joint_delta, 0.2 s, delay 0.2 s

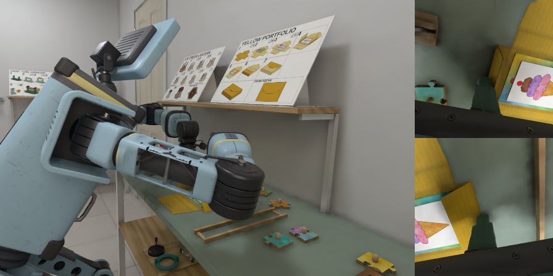R joints 102 54 -71 122 -100 97 -114, 440 -236 15, 0 1 -100, 0 -100 -1, 0. L joints 128 13 -98 104 92 -81 90, 441 -9 31, 1 -2 -100, 0 -100 2, 0. Torso joints 305. Base. Camera -9 -869 355, 52 84 -15, 85 -53 3

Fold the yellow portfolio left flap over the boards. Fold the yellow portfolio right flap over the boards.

R507492502497505511505500 L493493490493495499500501 T499 B500500500
